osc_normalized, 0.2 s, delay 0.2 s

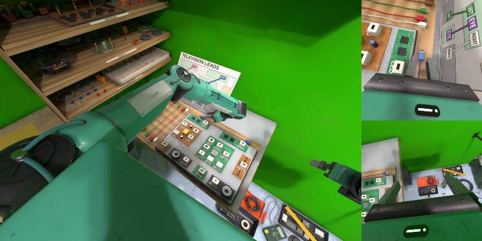R 512 -284 256, 64 -7 -77, -10 -99 0, 110. L 703 214 59, 8 73 -68, 99 -10 0, 23. Base. Head 32 50. Camera 122 39 706, 54 34 -77, 53 -85 0

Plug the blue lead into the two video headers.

[0.000, 0.000, 0.000, 0.000, 0.000, 0.000, -1.00, 0.004, 0.022, -0.006, 0.000, 0.000, 0.000, 0.59, 0.000, 0.000, 0.000, 0.000, 0.000]
